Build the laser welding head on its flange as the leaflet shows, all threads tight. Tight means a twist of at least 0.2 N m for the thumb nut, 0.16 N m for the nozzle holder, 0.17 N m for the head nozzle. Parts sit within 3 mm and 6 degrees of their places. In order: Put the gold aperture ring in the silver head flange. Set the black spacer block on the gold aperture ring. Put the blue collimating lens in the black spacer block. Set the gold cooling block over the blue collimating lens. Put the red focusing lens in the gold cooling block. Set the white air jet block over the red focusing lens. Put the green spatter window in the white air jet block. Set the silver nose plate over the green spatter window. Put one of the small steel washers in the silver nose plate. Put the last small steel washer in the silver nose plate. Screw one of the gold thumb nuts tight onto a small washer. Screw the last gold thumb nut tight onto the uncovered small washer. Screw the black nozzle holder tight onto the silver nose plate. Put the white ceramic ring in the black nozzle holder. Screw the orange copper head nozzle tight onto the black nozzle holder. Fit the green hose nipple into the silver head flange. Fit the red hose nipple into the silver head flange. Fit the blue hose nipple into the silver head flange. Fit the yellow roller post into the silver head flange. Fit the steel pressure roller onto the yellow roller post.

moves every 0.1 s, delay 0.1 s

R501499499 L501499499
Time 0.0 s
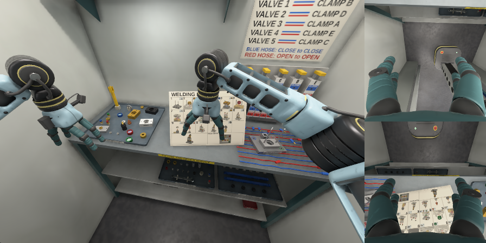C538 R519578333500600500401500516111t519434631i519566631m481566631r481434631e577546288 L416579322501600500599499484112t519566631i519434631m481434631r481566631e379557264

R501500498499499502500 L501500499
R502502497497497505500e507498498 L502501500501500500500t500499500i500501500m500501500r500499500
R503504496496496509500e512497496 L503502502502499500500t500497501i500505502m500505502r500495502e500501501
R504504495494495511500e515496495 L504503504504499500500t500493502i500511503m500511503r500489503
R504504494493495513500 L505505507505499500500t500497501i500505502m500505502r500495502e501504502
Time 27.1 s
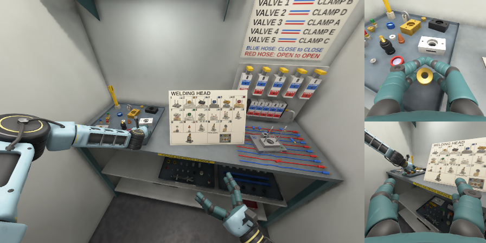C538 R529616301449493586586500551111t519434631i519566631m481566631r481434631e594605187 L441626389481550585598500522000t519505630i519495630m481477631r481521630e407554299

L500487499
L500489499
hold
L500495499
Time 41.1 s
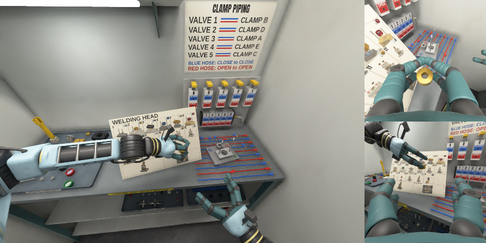C538 R529616301449493586586500551111t519434631i519566631m481566631r481434631e595605187 L503605338574550545553499415000t519505630i519495630m481477631r481521630e392567285

B550471441
B543475449
B535481458
B526486469
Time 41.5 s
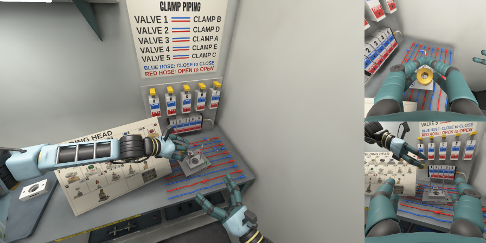C539 R529617300449493586586500551111t519434631i519566631m481566631r481434631e594604186 L503605337574550545553499415000t519505630i519495630m481477631r481521630e393566287

B515492482
hold
hold
hold
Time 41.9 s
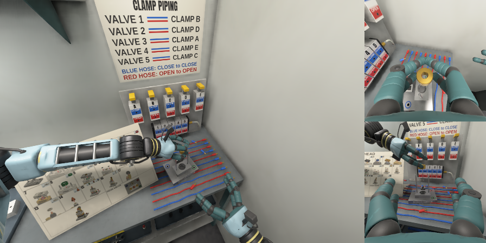C538 R529616300449493586586500551111t519434631i519566631m481566631r481434631e593604186 L503604337574550545553500415000t519505630i519495630m481477631r481521630e391567284

hold
hold
hold
hold
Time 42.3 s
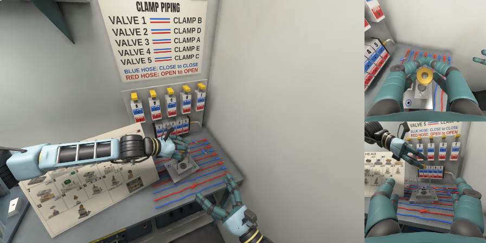C538 R529616301449493586586500551111t519434631i519566631m481566631r481434631e594605188 L503605338574550545553499415000t519505630i519495630m481477631r481521630e392567286

hold
hold
hold
hold
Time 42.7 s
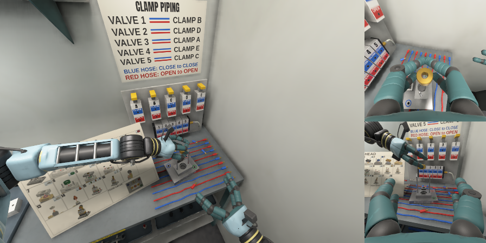C538 R529616301449493586586500551111t519434631i519566631m481566631r481434631e594605188 L503604338574550545553499415000t519505630i519495630m481477631r481521630e392567286

hold
hold
hold
hold
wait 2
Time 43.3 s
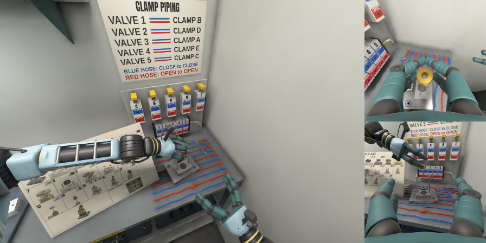C538 R529616301449493586586500551111t519434631i519566631m481566631r481434631e594605188 L503604338574550545553499415000t519505630i519495630m481477631r481521630e392567286

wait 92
L500500499
L499501500
L499502502
L499503503500501500500
L498503504
L498504505
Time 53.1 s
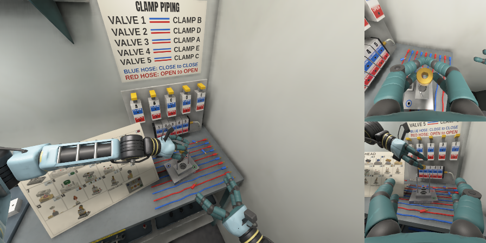C538 R529616301449493586586500551111t519434631i519566631m481566631r481434631e594605188 L503605339574550545552499415000t519505630i519495630m481477631r481521630e392567286

L498505505500501500500
L499506504
L499506503
L499506501
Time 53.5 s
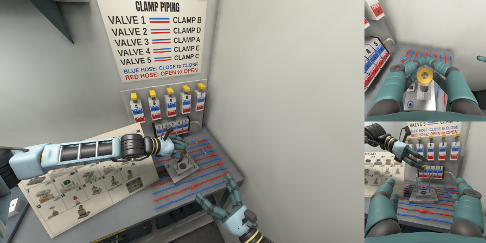C538 R529616301449493586586500551111t519434631i519566631m481566631r481434631e594605188 L502607341575550544551499414000t519505630i519495630m481477631r481521630e392567286

L499506499
L500506498
L500507498
L500507499
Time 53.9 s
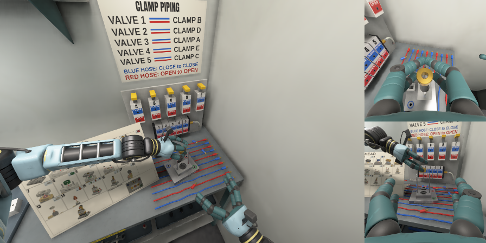C538 R529616301449493586586500551111t519434631i519566631m481566631r481434631e594605188 L502609341575550544551499414000t519505630i519495630m481477631r481521630e393568286

L500507499
L500507499
L500507499
L500507499
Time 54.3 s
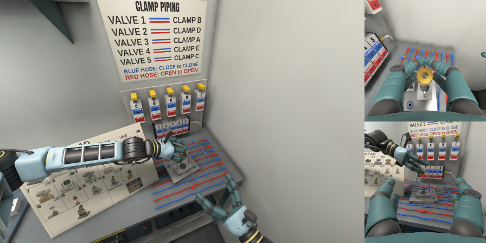C538 R529616301449493586586500551111t519434631i519566631m481566631r481434631e594605188 L502612341575550544551499414000t519505630i519495630m481477631r481521630e393569286

L500507499
L500507499
L500507499
L500507499
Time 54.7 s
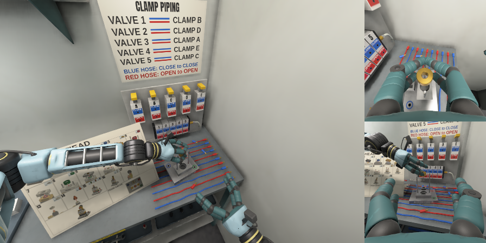C538 R529616301449493586586500551111t519434631i519566631m481566631r481434631e594605188 L502614341575550544551499414000t519505630i519495630m481477631r481521630e393570286

L500508499
L500508499
L501508499
L501507499
